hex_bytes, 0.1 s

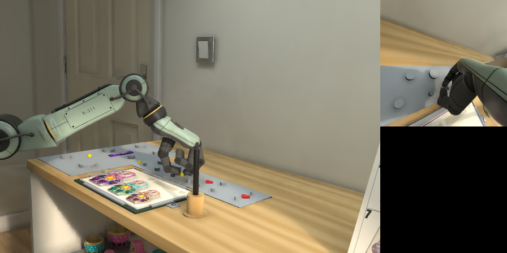R -13 326 1064, 0 100 0, 100 0 -6, 0, tips 22 43 129, 25 68 131, 8 53 78, -13 51 69. Camera 1140, 0 18 98, 100 -3 0

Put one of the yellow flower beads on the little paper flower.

7C87E57BE800800800FFF8008008008008008008007F48198007EF80F
